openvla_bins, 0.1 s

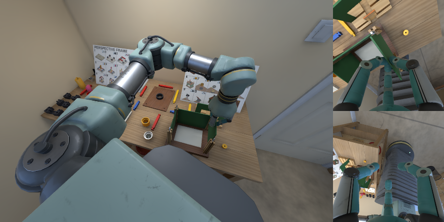R 528 228 169, -23 48 84, -58 63 -52, 49, tips 0 -33 147, 28 16 147, -28 16 146. L 212 51 485, 8 63 77, 95 18 -25, 1, tips 0 10 147, 5 -5 145, -6 -5 146. Base. Head 35 50. Camera 599, 0 -64 -77

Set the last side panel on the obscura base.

128 128 128 128 128 128 89 128 128 128 128 128 128 128 128 128 129 133 134 128 128 128 0 128 128 128 128 128 128 128 128 128 128 128 128 128 128
